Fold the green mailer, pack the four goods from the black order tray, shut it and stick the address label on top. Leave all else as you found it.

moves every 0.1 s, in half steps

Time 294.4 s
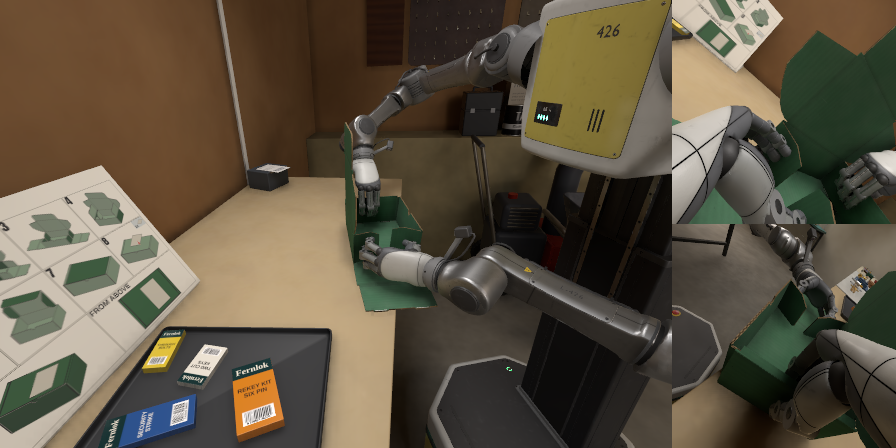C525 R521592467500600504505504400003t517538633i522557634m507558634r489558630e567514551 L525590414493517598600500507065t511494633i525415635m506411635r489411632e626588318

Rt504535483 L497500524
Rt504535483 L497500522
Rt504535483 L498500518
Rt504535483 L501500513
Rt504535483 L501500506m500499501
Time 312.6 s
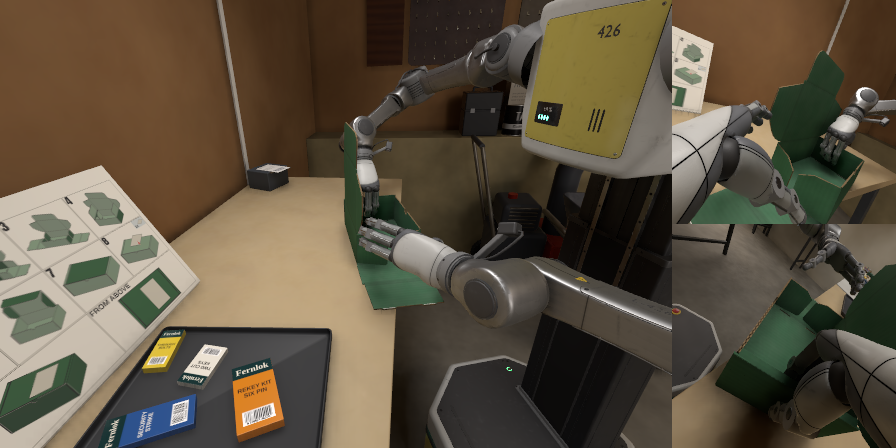C525 R520593467500600504505504400003t516536634i523554633m506556632r489557630e567515550 L534578389516546587590529468104t515469638i527350609m506343613r486353609e602549269

Rt505538482 Lt515429466r495493498
Rt505538482 Li501498498m500498500r497499501
Rt505538482 Lm500500501r499499500
Rt505538482 Lt501495495
Rt505538482 Lm501512512r503512511
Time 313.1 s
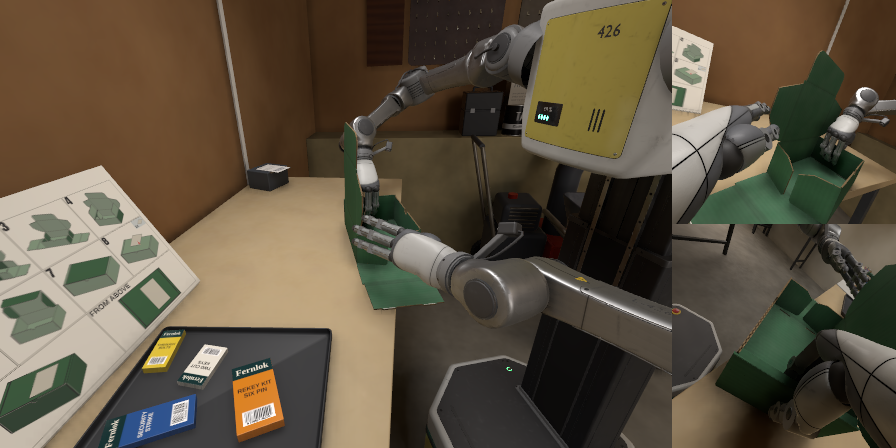C525 R520593467500600504505504400003t516536634i523554633m506556632r489557630e567515550 L534578389516546587590529468042t530398604i529345605m505334610r481343605e602549269

Rt505538482 Lm502513513r505512512
Rt505538482 Lm502514512r506513511
Rt505538482 Lm502515511r503514510
Rt505538482 Lm502516510r501515510
Rt505538482 Lm503516509r498516509
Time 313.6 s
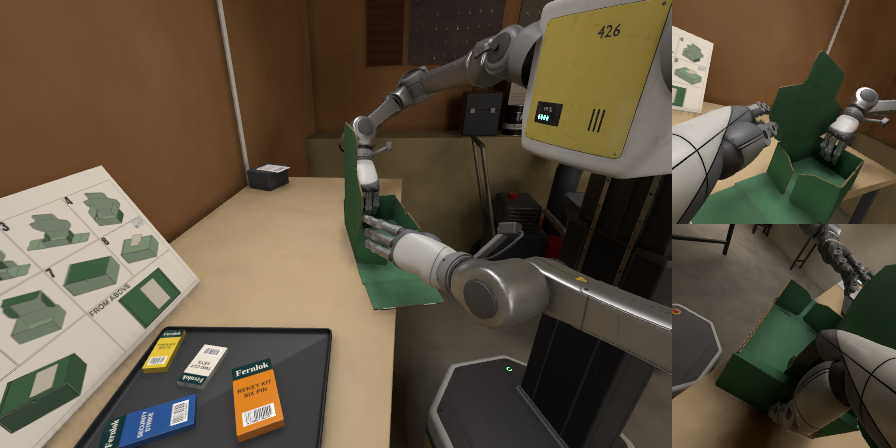C525 R520593467500600504505504400003t516536634i523554633m506556632r489557630e567515550 L534578389516546587590529468029t530396601i529345605m507356629r487364623e602549269

Rt505538482 Lm500517508r496516507
Rt505538482 Lm497517507r495517506
Rt505538482 Lm497517505r497517505
Rt505538482 Lm498518504r499517504
Rt505538482 Lm499518503r501517503
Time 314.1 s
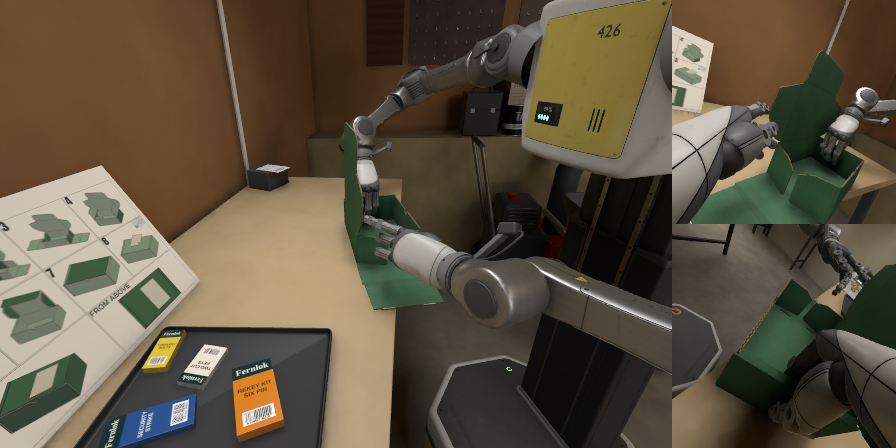C525 R520593467500600504505504400003t516536634i523554633m506556632r489557630e567515550 L534578389516546587590529468015t530395601i529345605m506384641r482391634e602549269

Rt505538482 Lm500518502r502517501
Rt505538482 Lm500518501r502517500
Rt505538482 L500498502498502502500m500518499r502517499
Rt505538482 L500496508495506505500m500518498r502516498
Rt505538482 L500496516492510510500m500517497r502516497
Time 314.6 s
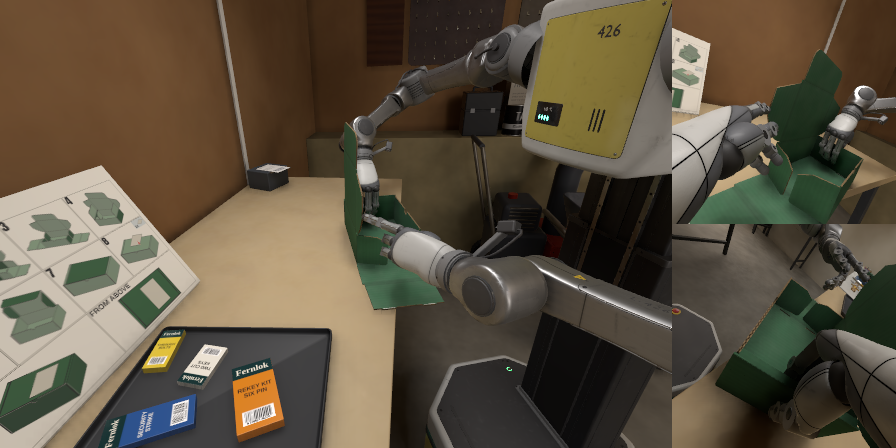C525 R520593467500600504505504400003t516536634i523554633m506556632r489557630e567515550 L534578389517548586589530466000t530396601i529345605m506417642r485422635e600548269

Rt505538482 L499494522489512514500m500517496r502516496
Rt505538482 L498490526486514517500m500516495r502515495
Rt505538482 L497486530485516519500m500516494r502515494
Rt505538482 L497488530483516519500m500515493r501514493
Rt505538482 L497488530484518517500m500515492r501514492
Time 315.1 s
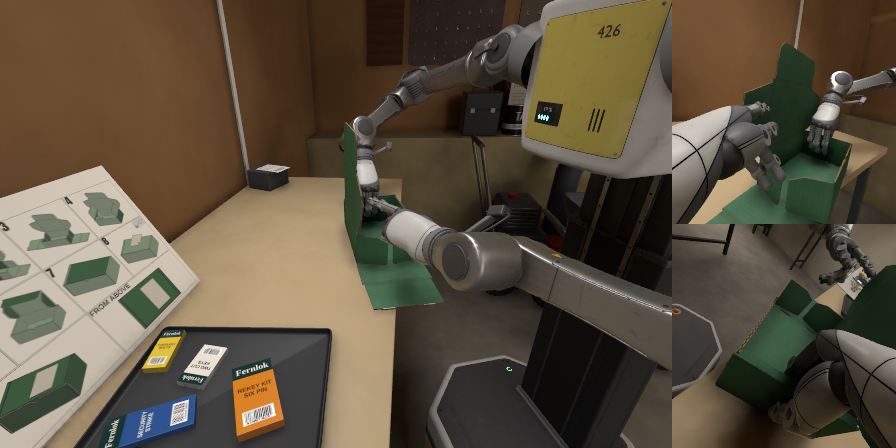C525 R520593467500600504505504400003t516536634i523554633m506556632r489557630e567515550 L534576396519562576578538450000t530396601i529345605m506444634r488448627e588543271

Rt505538482 L497488530483518519500m500514491r501513491
Rt505538482 L497488532483516519500m500513490r502512490
Rt505538482 L499488533483516519500m500512490r501511490
Rt505538482 L501488531486518517500m500508491r501509490
Rt505538482 L499488531485518519500m500505493r501506492
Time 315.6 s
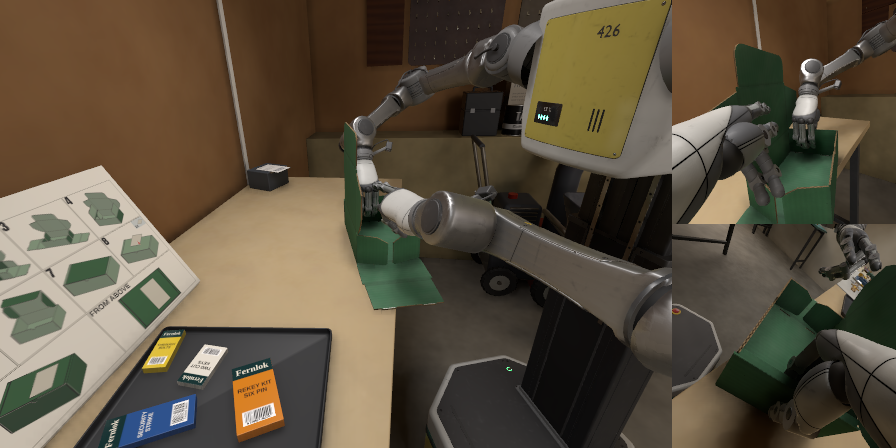C525 R520593467500600504505504400003t516536634i523554633m506556632r489557630e567515550 L533573404519576563561541432000t530396601i529345605m505465618r490467611e572535275

Rt505538482 L499488531483518519500m500502495r500504493
Rt505538482 L499488533483516519500m500501495r500502494
Rt505538482 L498490538484516517500m500501495r500501495
Rt505538482 L498498547486516517500m500501495r500500495e436468547
Rt505538482 L497508559486516517500m500501495r500500495
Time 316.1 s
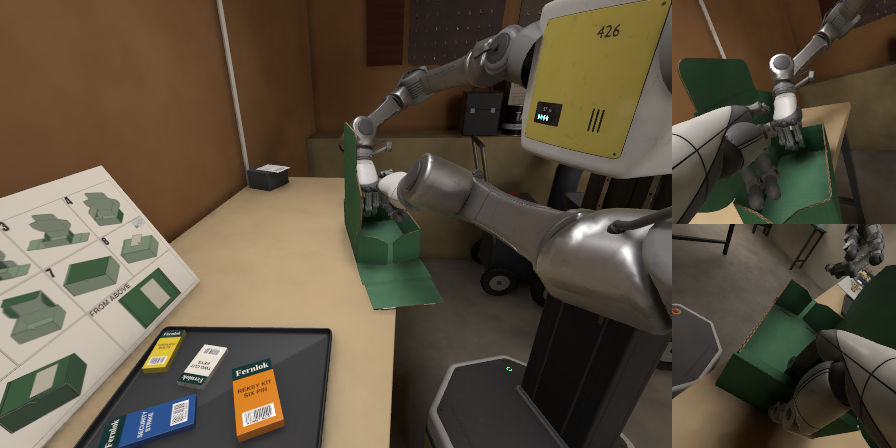C525 R520593467500600504505504400003t516536634i523554633m506556632r489557630e567515550 L532572413514586549544539419000t530396601i529345605m506467610r490471601e555526285

Rt505538482 L497514567486516517500m500501495r500500495
Rt505538482 L494516570486516517500m500500495r500500495
Rt505538482 L493516570486516517500m500500495r500500495
Rt505538482 L495518569486514517500m500500495r500500495
Rt505538482 L495518567486514517500m500500495r500499495
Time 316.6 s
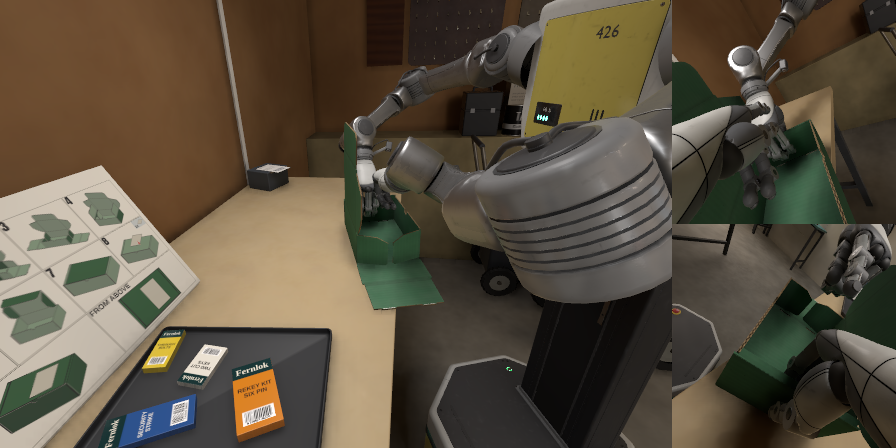C525 R520593467500600504505504400003t516536634i523555633m506556632r489557630e567515550 L530576431506594535525532409000t530396601i529345605m506468601r490471592e539523306

Rt505538482 L495516560488512516500m500499495r500499496
Rt505538482 L496512552491510512500m500499495r500499496
Rt505538482 L498508538494508509500m500499495r500499496
Rt505538482 L499504522494506507500m500499495r500499496
Rt505538482 L500502508m500499495r500498496
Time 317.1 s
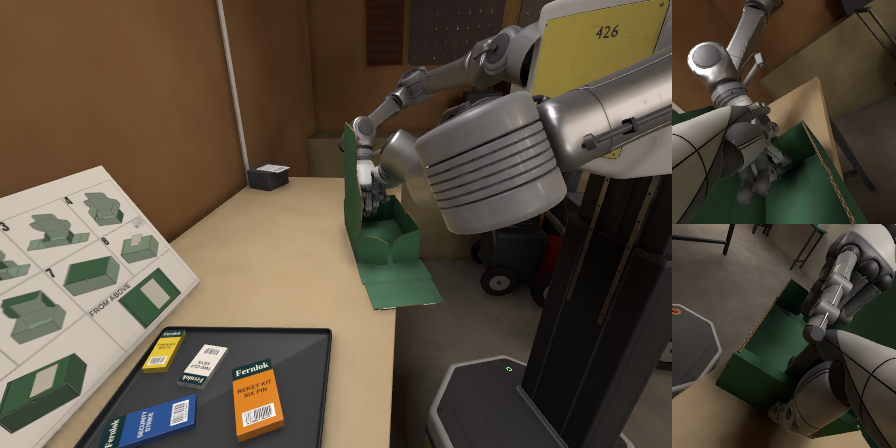C525 R520593467500600504505504400003t516536634i523555633m506556632r489557630e567515550 L529580445498597525512525404000t530396601i529345605m506467592r490469584e532519322

Rt505538482 Lm500498496r500498496
Rt505538482 Lm500498496r500498496
Rt505538482 Lm500498496r499498496
Rt505538482 L500508500m500498496r499499497
Rt505538482 L502526502m500498496
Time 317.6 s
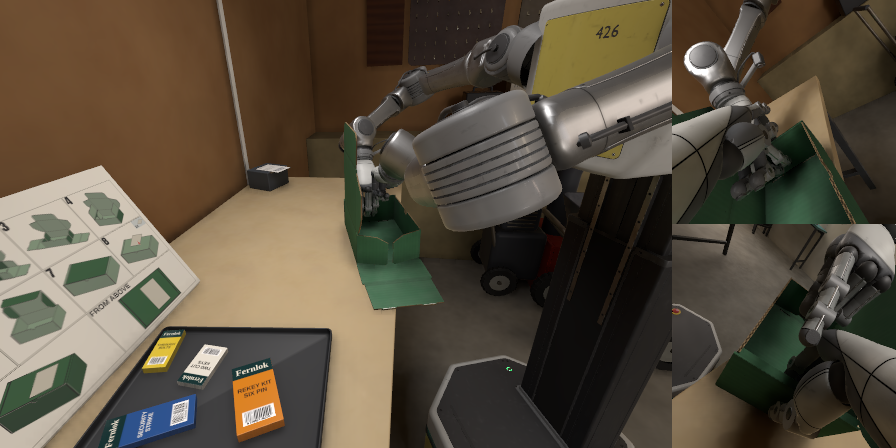C525 R520593467500600504505504400003t516536634i523555633m506556632r489557630e567515550 L529581445497597525512525404000t530396601i529345605m506464584r489466578e532520323

Rt505538482 L503538505m500499498r500500499
Rt505538482 L502542502
Rt505538482 L500536500
Rt505538482 L500530498
Rt505538482 L500524498
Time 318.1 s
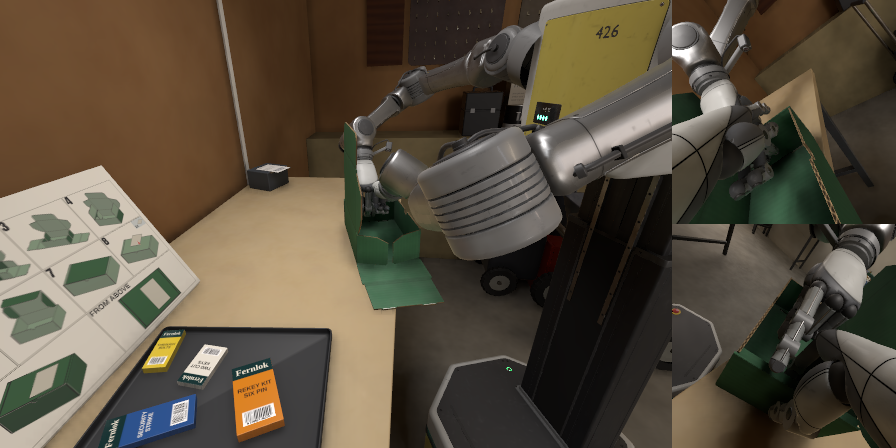C525 R520593467500600504505504400003t516536634i523555633m506556632r489557630e567515550 L529590446497597524511525404000t530396601i529345605m506463582r489466577e535528324

Rt505538482 L500522498
Rt505538482 L501520496
Rt505538482 L499522494
Rt505538482 L500526492
Rt505538482 L500530492
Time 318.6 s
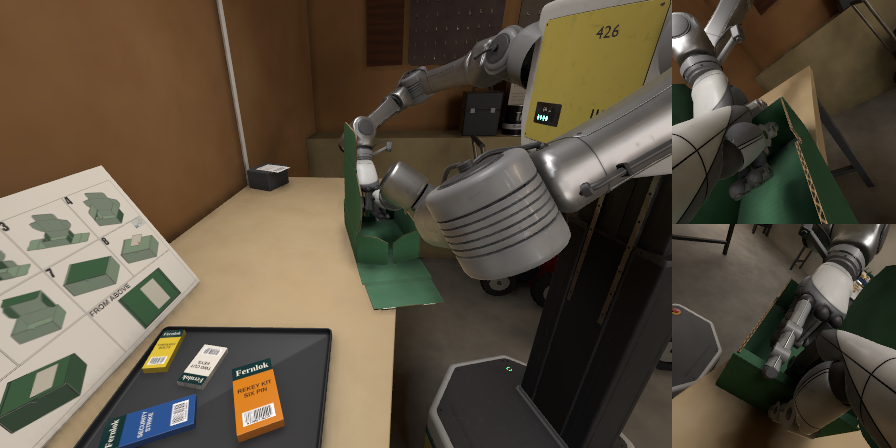C525 R520593467500600504505504400003t516536634i523555633m506556632r489557630e567515550 L529595446497597526511526404000t530396601i529340598m506463582r489466577e537533324

Rt505538482 L499530494
Rt505538482 L501532494
Rt505538482 L499530494
Rt505538482
Rt505538482
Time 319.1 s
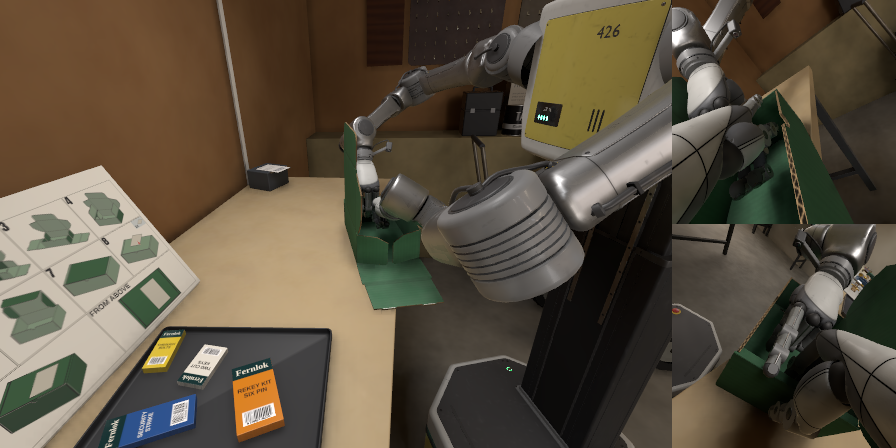C525 R520594467500600504505504400003t516536634i523555633m506557633r489558631e567515550 L529600445497596529511529405000t530396601i529333586m506463582r489466577e540538322

Rt505538482
Rt505538482
Rt505538482 L500514498
Rt505538482
Rt505538482 L498510498
Rt505538482 L498502498
Rt505538482 L498494500
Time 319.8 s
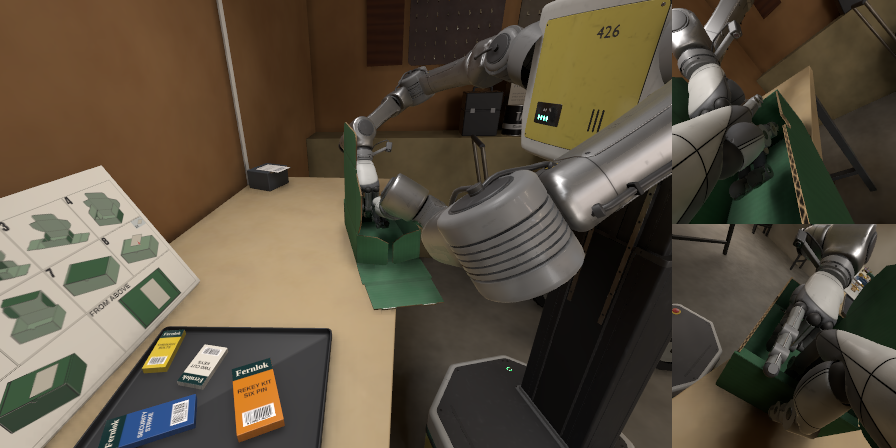C525 R520594467500600504505504400003t516536634i523555633m506557633r489558631e567515550 L529599445497596529511529405000t530396601i530334588m506463582r489466577e539537322

Rt505538482 L497488503
Rt505538482 L499486504
Rt505538482 L500484502i499508511
Rt505538482 L500480502
Rt505538482 L500476502
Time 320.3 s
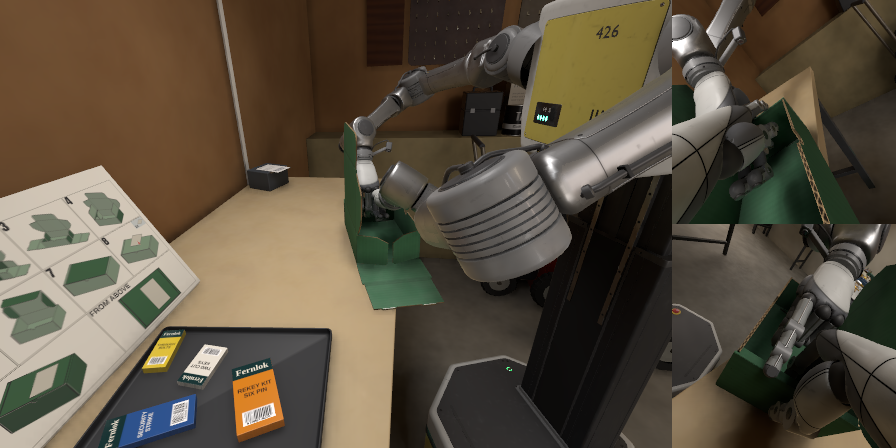C525 R520594467500600504505504400003t516536634i523555633m506557633r489558631e567515550 L529594446497596526511526404000t530396601i530342601m506463582r489466577e537532324

Rt505538482 L500470500
Rt505538482i498485492 L501464496
Rt505538482 L500454492500500500500
Rt505538482 L501442488e484448488
Rt505538482 L502446474
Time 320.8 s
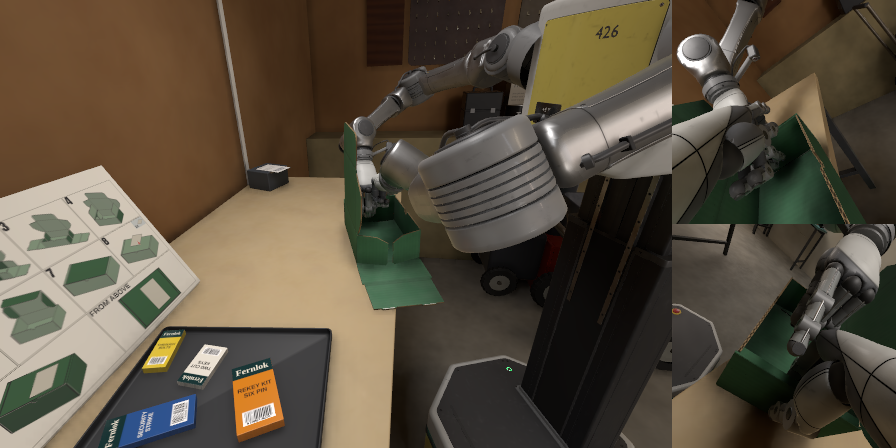C525 R520594467500600504505504400003t516536634i520555633m506557632r489558631e567515550 L529585445497597525512525404000t530396601i529345604m506463582r489466577e533523322

Rt505538482 L507468448502500500500
Rt505538482 L509486430504498499500
Rt505538482 L511496423504498499500
Rt505538482 L512500421504498501500
Rt505538482 L512500419
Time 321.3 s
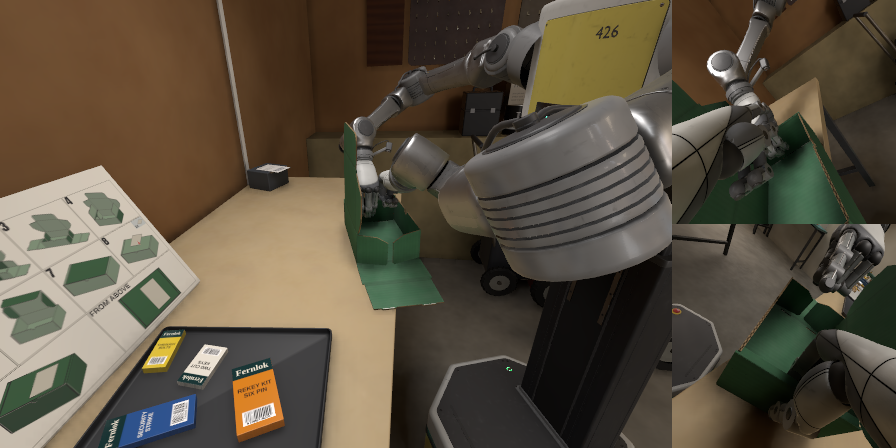C525 R520594467500600504505504400003t516536634i519555633m506557632r489558631e567515550 L531578427496596528513528405000t530396601i529345604m506463582r489466577e540520303

Rt505538482 L512500421502498498500
Rt505538482 L512500421504498499500
Rt505538482 L512500421504498499500
Rt505538482 L512504421504498499500
Rt505538482 L511508423504498501500
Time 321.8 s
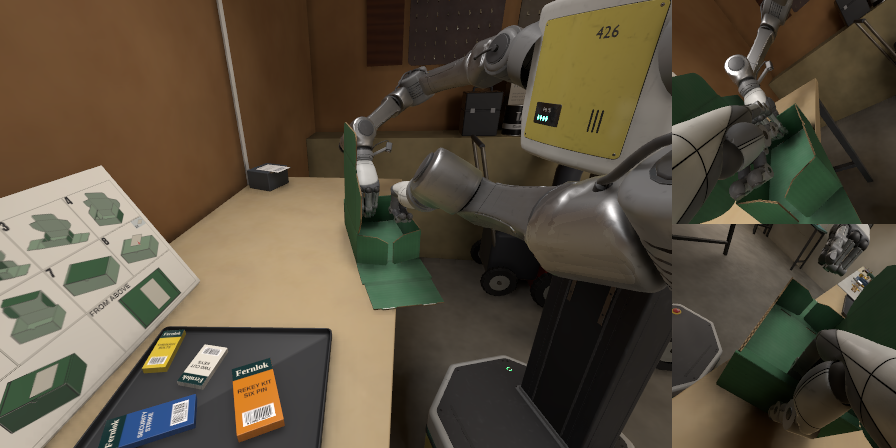C525 R520594467500600504505504400003t516536634i519555633m506557632r489558631e567515550 L535578405495595532515532407000t530396601i529345604m506463582r489466577e554517283

Rt505538482 L513512425504498501500
Rt505538482 L513514423504498499500
Rt505538482 L512516421504496499500
Rt505538482 L512516419504496501500
Rt505538482 L514514419504496501500
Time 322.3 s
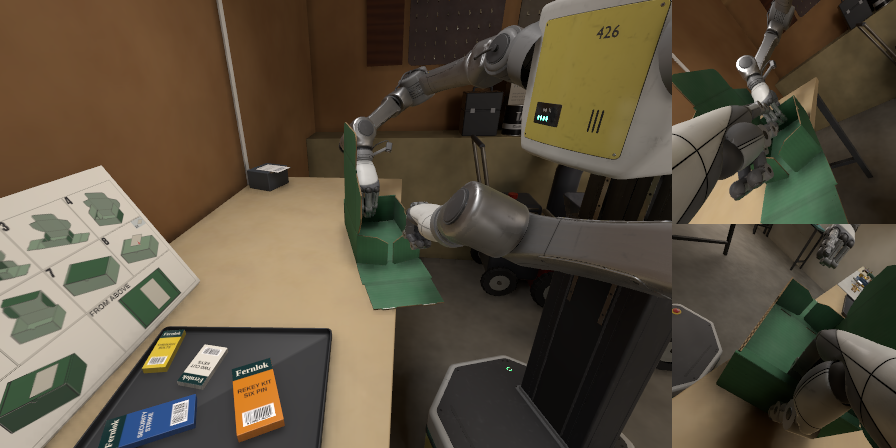C525 R520594467500600504505504400003t516536634i519555633m506557632r489558631e567515550 L538582384493593536517537409000t530396601i529345604m506463582r489466577e572513266

Rt505538482 L514514421504496499500
Rt505538482 L511516423506498499500
Rt505538482 L511522425506498499500
Rt505538482 L512526429504496501500
Rt505538482 L512536437504494501500
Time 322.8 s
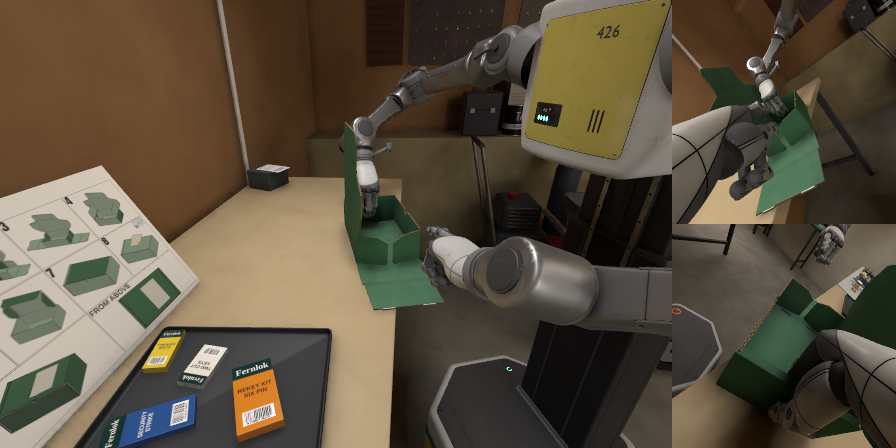C525 R520594467500600504505504400003t516536634i519555633m506557632r489558631e567515550 L542586363490591541520542411000t530396601i529345604m506463582r489466577e588506257

Rt505538482 L510554447506494501500
Rt505538482 L508566455506494501500
Rt505538482 L508568457506494501500
Rt505538482 L507568459506494501500
Rt505538482 L506568464506494501500
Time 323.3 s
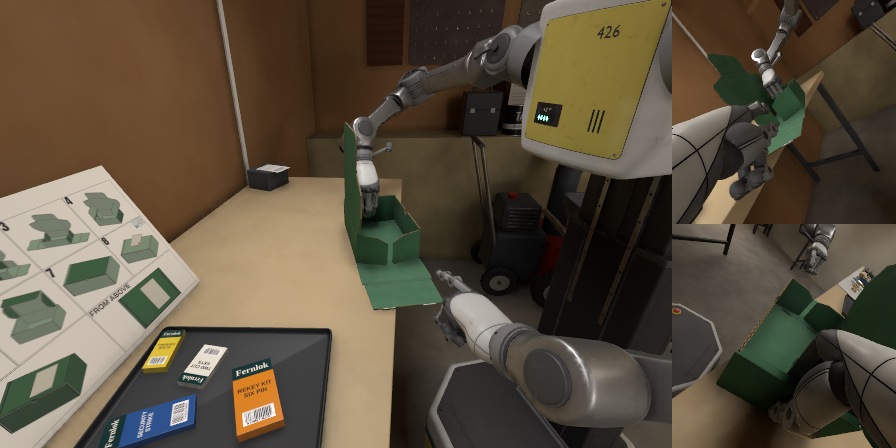C525 R520594467500600504505504400003t516536634i519555633m506557632r489558631e567515550 L544603350487588546524547415000t530396601i529345604m506463582r489466577e598515255

Rt505538482 L506570475504494501500
Rt505538482 L503574488
Rt505538482 L499572504500496500500
Rt505538482 L498562518500496500500
Rt505538482 L495544534498496500500
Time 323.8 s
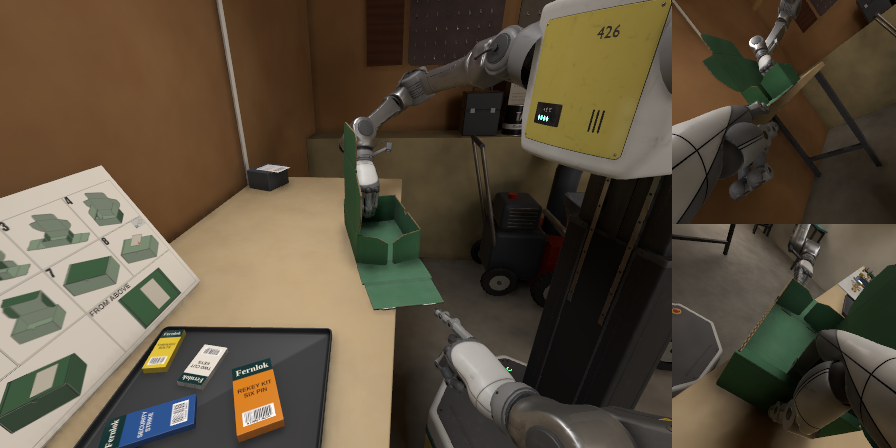C525 R520594467500600504505504400003t516536634i519555633m506557632r489558631e567515550 L545622349485587548528550418000t530396601i529345604m506463582r489466577e599530260

Rt505538482 L487522548
Rt505538482 L485506550
Rt505538482 L485500538500500502500
Rt505538482 L491500523
Rt505538482
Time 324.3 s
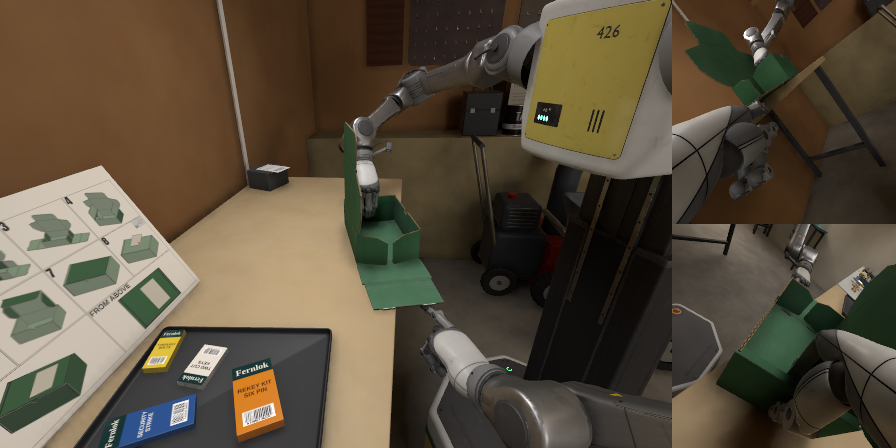C525 R520594467500600504505504400003t516536634i519555633m506557632r489558631e567515550 L541625359484587547528549418000t530396601i529345604m506463582r489466577e597538264

Rt505538482 L500498502
Rt505538482
Rt505538482
R502518500t502522492i502491496m500497499r500498499
R502512500t500502500i500499500m500499500r500499500
R502506500t500499500i499500500m500501500r500501500
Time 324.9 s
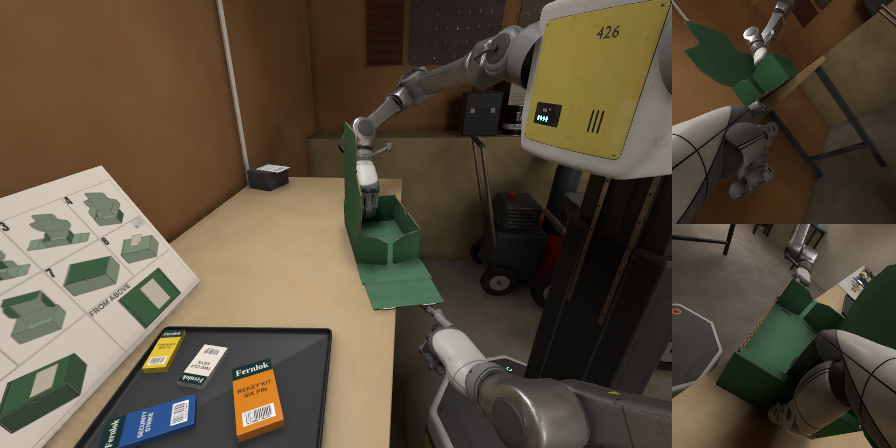C525 R520594467500600504505504400006t516534634i520556633m506557633r489558631e567515550 L541625359484587547528549418000t530396601i529345604m506463582r489466577e597538264

R502500502i499501500
R501492504t500501500m500501500r500502500
R503486503t500500499i500501500m500501500
R504482501t500497499i499505500m500505500r500505500
R504476501498496500500t499494499i501514501m500510501r500510500
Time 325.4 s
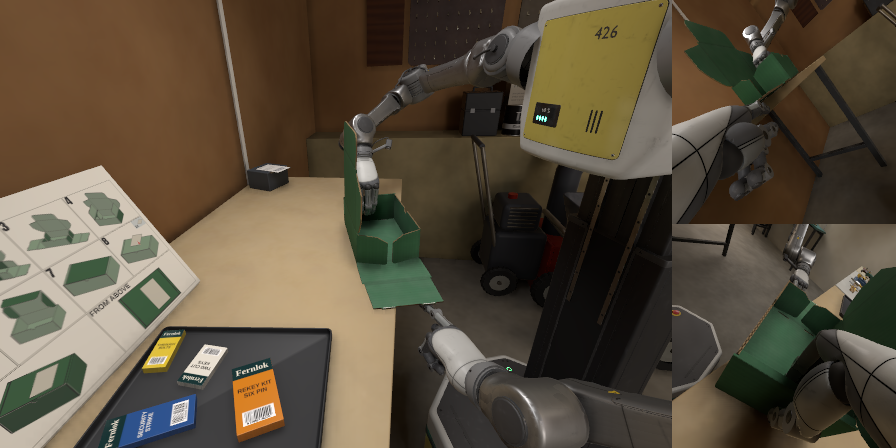C525 R520591468500600504505504400013t515532634i519560633m506561633r489562631e568513551 L541625359484587547528549418000t530396601i529345604m506463582r489466577e597538264

R504466501496492499500t499492500i501516502m501514502r500513500
R506458501494492499500t499492501i504516502m501514502r500514501
R506452501494492501500t499491500i503513501m501512501r500513501 L502500500
R506448499496494499500t498491500i503512500m500512500r500513500
R506450491t498490500i502512500m500512500r500512500
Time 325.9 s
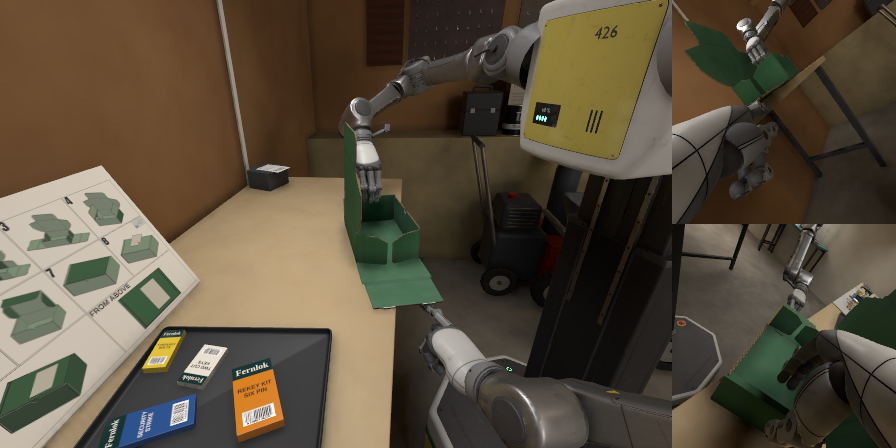C525 R521580468501600500512500401046t513520634i523582635m507581635r488582631e569507553 L541625360484587547528549418000t530396601i529345604m506463582r489466577e597538264

R509458477i502507500
R510472465
R509488453
R507502448t500499500
R504512454
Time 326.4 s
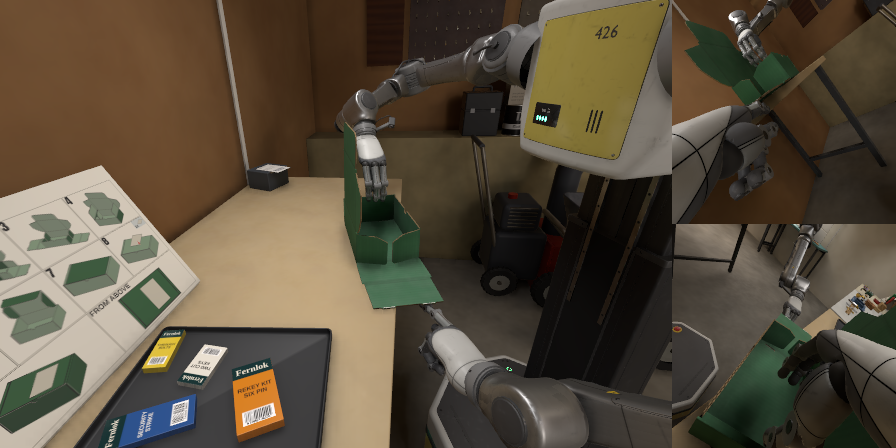C525 R523575457501600500512500401061t512512634i525589635m506589635r488590631e564508550 L541625360484587547528549418000t530396601i529345604m506463582r489466577e597538264

R504526464
R505542477
R505552487
R504554493
R503552497
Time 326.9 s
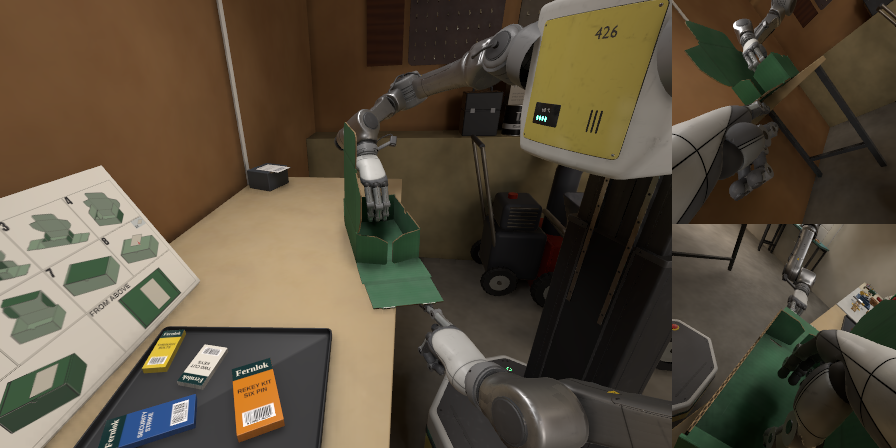C525 R523586452501600500512500401061t512512634i525589635m506589635r488590631e560518547 L541625360484587547528549418000t530396601i529345604m506463582r489466577e597538264

R502546500
R502538500
R504532501
R504524501i500501500
hold
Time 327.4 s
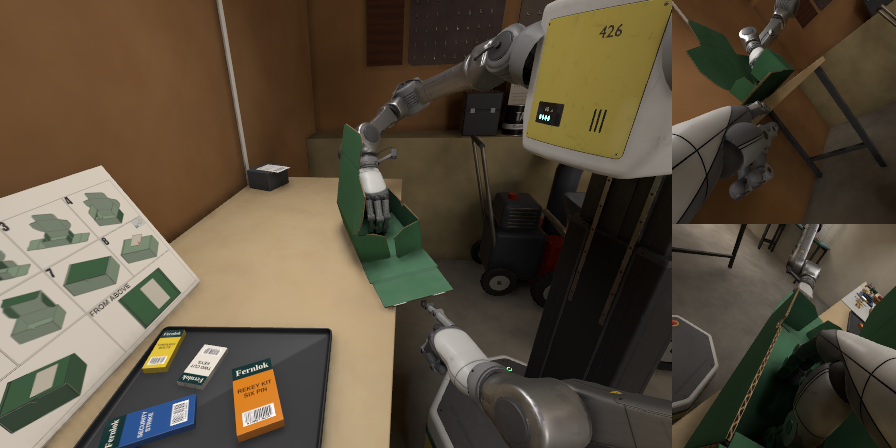C525 R524596452501600499512499401061t512512634i525589635m506589635r488590631e561523545 L541625360484587547528549418000t530396601i529345604m506463582r489466577e597538264

hold
hold
hold
hold
hold
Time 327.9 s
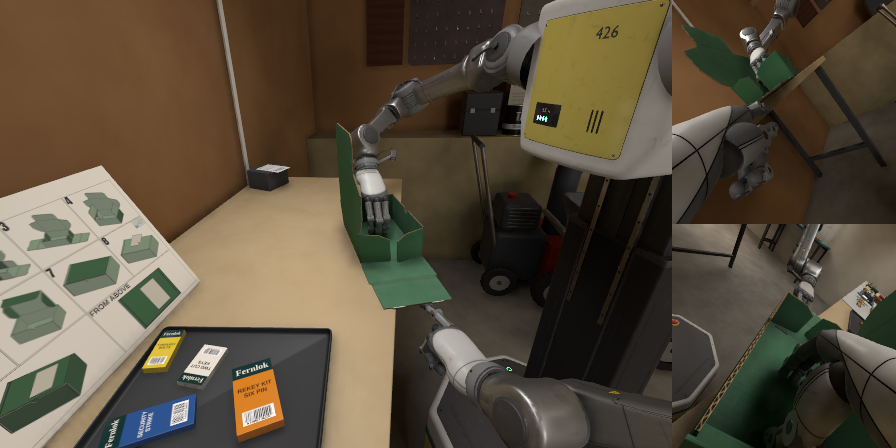C525 R524596452501600500512500401061t512512634i525590635m506589635r488590631e561523545 L541625359484587547528549418000t530396601i529345604m506463582r489466577e597538264

hold
hold
R502498500
hold
hold
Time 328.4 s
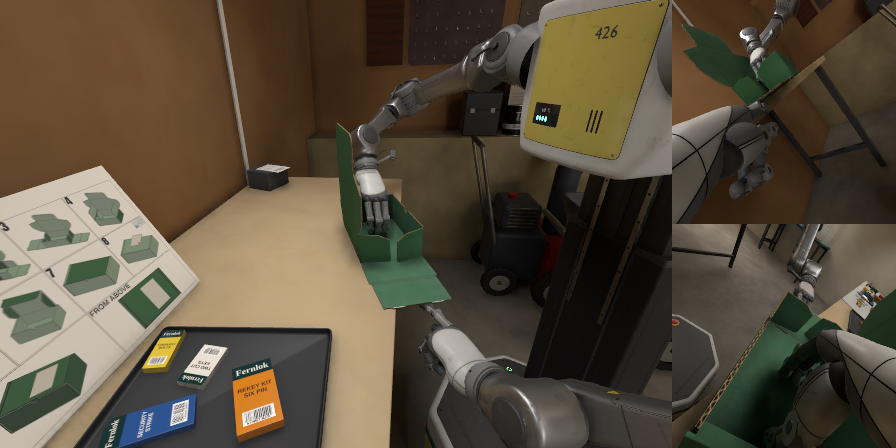C525 R523596452501600500512500401061t512512634i525590635m506589635r488590631e561523545 L541625360484587547528549418000t530396601i529345604m506463582r489466577e597538264

R502500500
R500510500500496500500
R498520498500494500500
R497522497500494502500
R496524499500494502500
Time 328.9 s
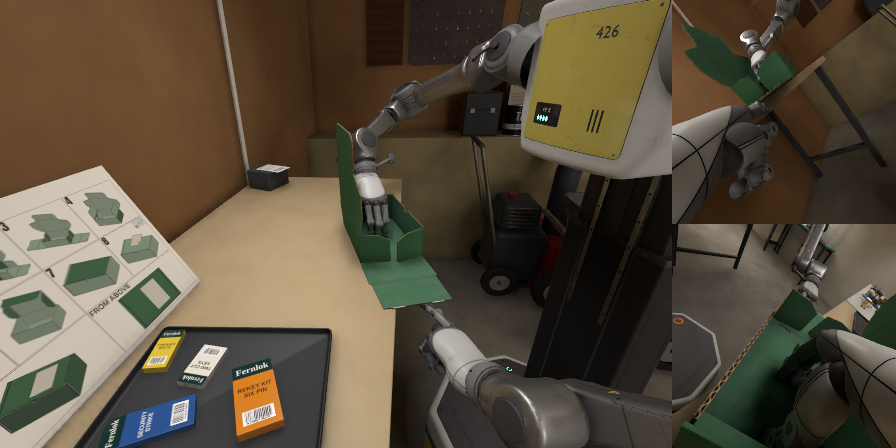C525 R523598452501600500515500401062t512511634i525589635m507589635r488590631e561525544 L541625360484587547528549418000t530396601i529345604m506463582r489466577e597538264

Rm500501501
R495520503t500502500m500502501
R497518503
Rm500503501
R498516502t500503501
Ri499500501m499503502
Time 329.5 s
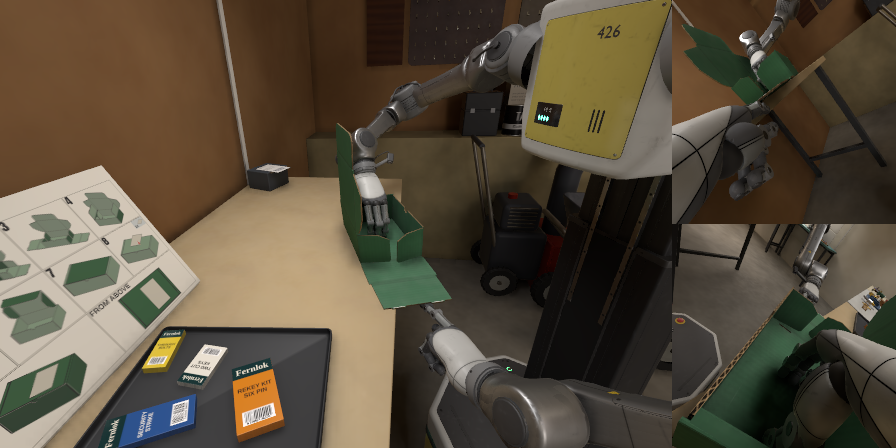C525 R523598452501600500516500401062t512511634i525590635m507589635r488590631e560526544 L541625359484587547528549418000t530396601i529345604m506463582r489466577e597538264

hold
R500516502
Rm499504501
Ri499500500
hold
Rt500503500 L500494500
Rm500504501 L500490502
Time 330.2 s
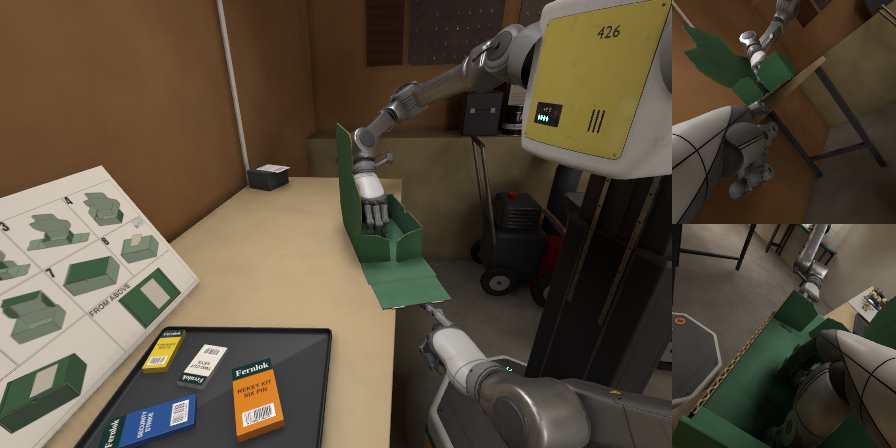C525 R523598452501600500517499401061t512512634i525590636m506589635r488590631e560526544 L541624359484587547528549418000t530396601i529345604m506463582r489466577e597538264

L500484502500498500500
Ri499500499 L500478500
L502476500
L502476502
L500474502
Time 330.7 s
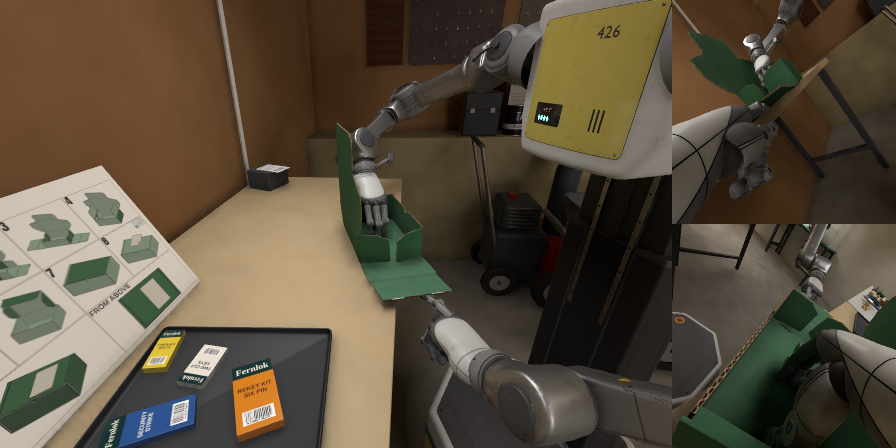C525 R522598452500600500516500401061t512512634i524590635m507589635r488590631e560526544 L541619360484587546529549418000t530396601i529345605m506463582r489466577e598535262

Ri501500501 L499474504
Rm500504502 L499474504
Rt501503500 L499472506
Rm499504502 L499472506
L499474506
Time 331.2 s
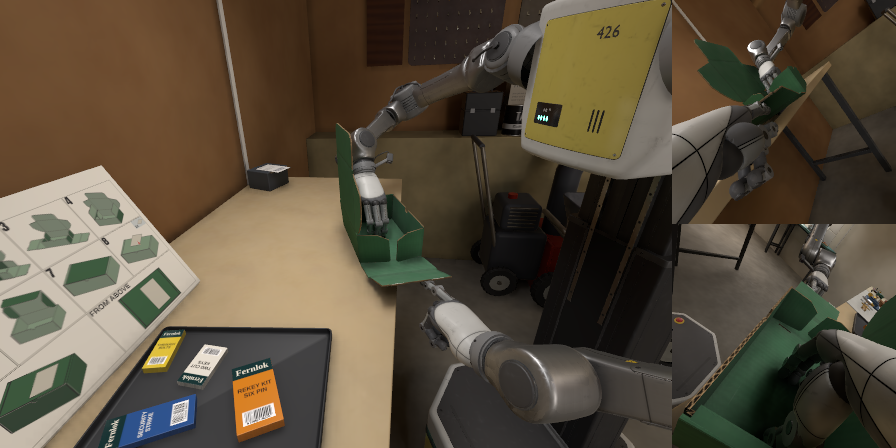C525 R522598452501600499516499401061t512512634i525590636m507589635r488590631e560526544 L541612361484587546529549418000t530396601i529346605m506463582r489466577e599532260

L497474505
Ri500500499 L494474507
Rm499505501 L494476507
L496476509500502500500
L494476509
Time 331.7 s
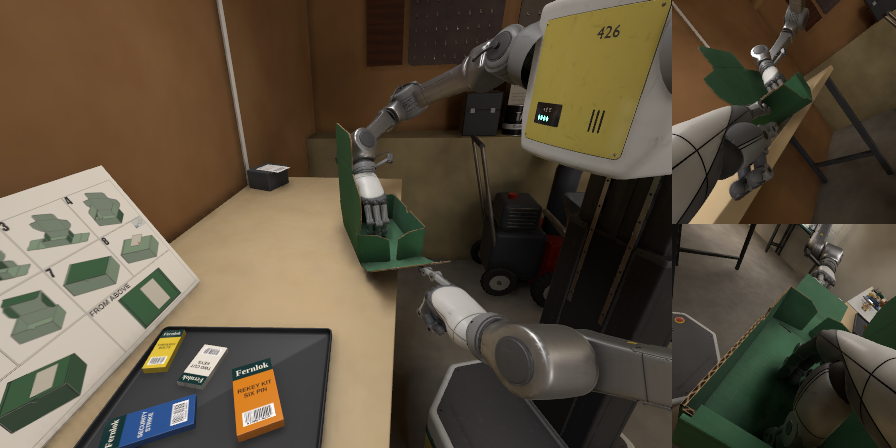C525 R522598452500600499517499401061t512512634i525589635m507590635r488590631e560526544 L540606362484587546528549417000t530396601i529346606m506463582r489466577e597528260

L493476511502502500500
Ri500500501 L493478513502504500500
L493480515502504500500
L493482513
L493482511502502498500
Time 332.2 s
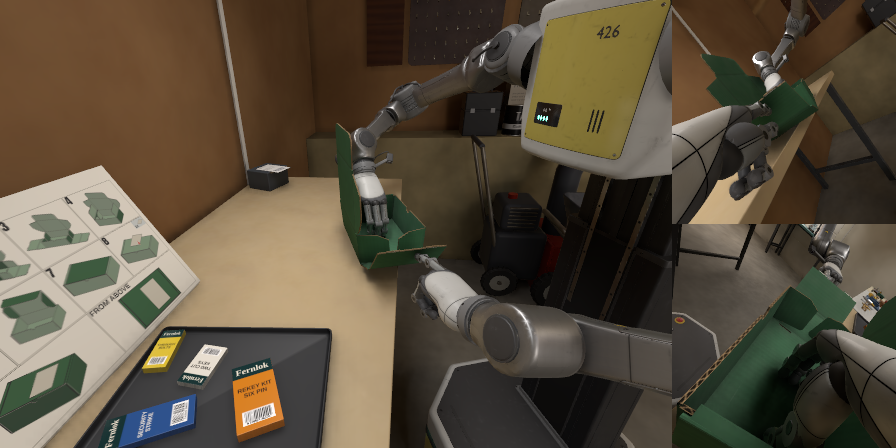C525 R522598452501600499517499401061t512512634i525589636m506590635r488590631e560526544 L538600366485587547526550417000t530396601i529348607m506463582r489466577e594526260

Rm499504502 L494484507
L496488507502502500500
L499494504
hold
hold
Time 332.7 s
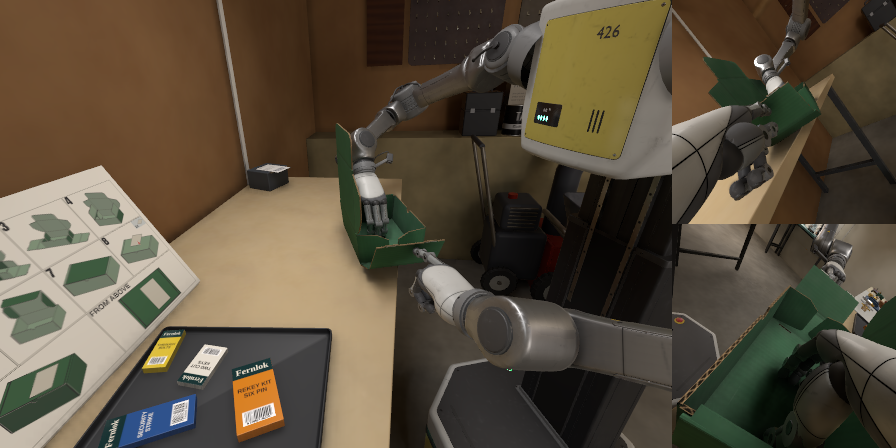C525 R522598452500600499517499401061t512512634i525589636m506590635r488590631e560526544 L537598367486586548525551417000t530396601i529347607m506463582r489466577e592524260

Ri500501499 L499494506502500500500
L495490511504502501500
L495486515504502501500
Rt501504500 L492484517504502501500
Ri500500501 L492482519506504501500
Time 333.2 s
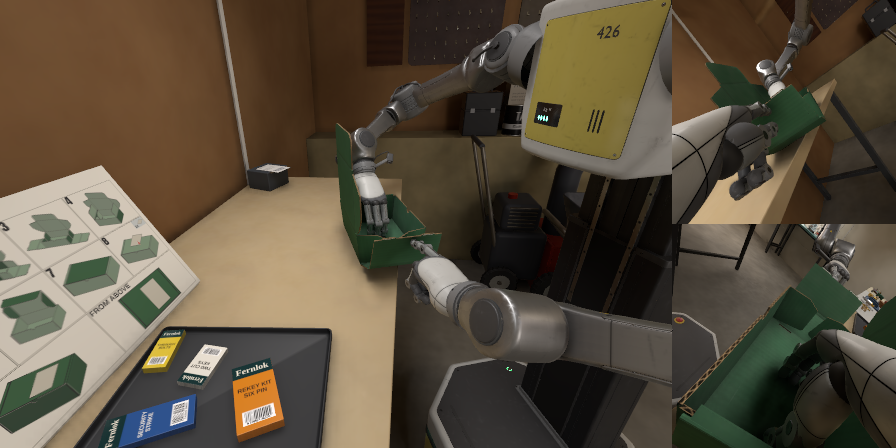C525 R522598452500600499517499401062t512512634i525590635m506590635r488590631e560526544 L535595370486584552523554419000t530396601i529347607m506463582r489466577e590524261

Rm500504502 L491482521506504501500
L491486523506504501500
Rt501504501i500499500 L490488524506504501500
L490490524506504501500
L490490524506504501500
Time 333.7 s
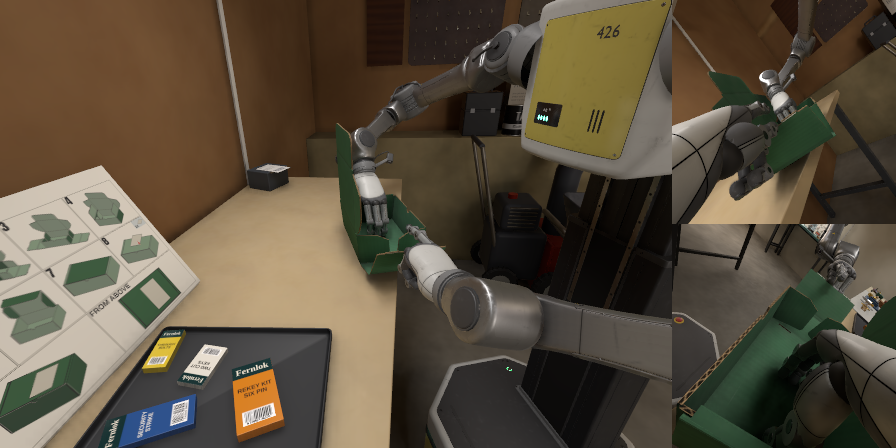C525 R522598452500600499516499401061t512512634i525590636m506590636r488590631e560526544 L533591377487581557519559421000t530395601i529345605m506463582r489466577e584525263

Rm500504501 L490490524506504501500
L488490526508504502500
L490492526508504502500
L490494526506502501500
L492496527508502502500
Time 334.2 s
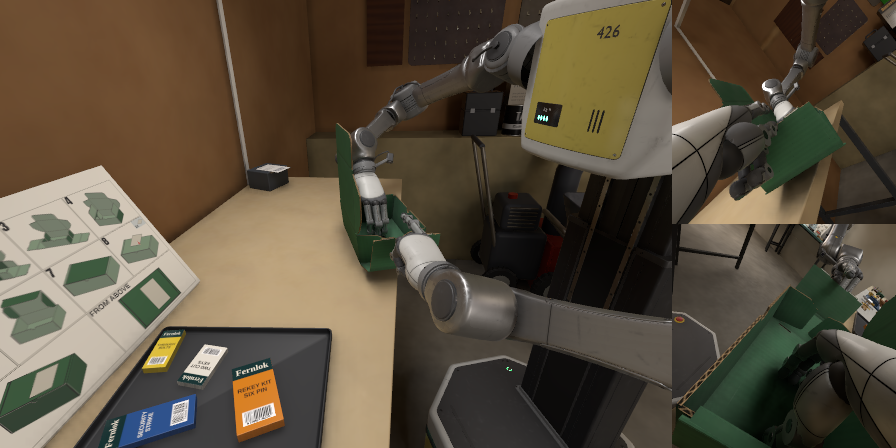C525 R522598452500600500516500401061t512512634i525590636m506590635r488590631e560525544 L530589384488577563515564425000t531395600i529345605m506463582r489466577e579528267

Rt501503500 L492498527508502502500
L492498527508502502500
Rt501503499 L493498529508502502500
L494498525506500501500
L495498521504500501500
